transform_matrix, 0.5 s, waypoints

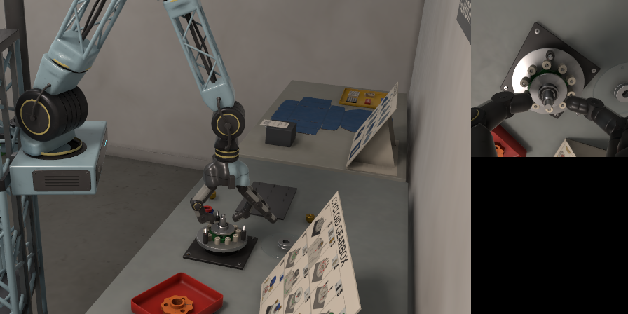R 498 -149 85, 0 0 -100, 99 13 0, 45, tips 0 -35 158, 30 124 158, 0 33 160, -30 123 158. Camera 334 -1448 792, 13 92 -37, 99 -12 5
matrix: -0.128 0.992 0.001 0.498 0.992 0.128 0.003 -0.149 0.003 0.002 -1.000 0.085; gripper: 0.045; thumb: 0.000 -0.035 0.158; index: 0.030 0.124 0.158; middle: 0.000 0.033 0.160; ring: -0.030 0.123 0.158

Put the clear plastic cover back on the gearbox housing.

matrix: -0.155 0.988 0.003 0.514 0.988 0.155 0.002 -0.148 0.001 0.003 -1.000 0.125; thumb: 0.000 -0.036 0.158; ring: -0.030 0.125 0.157
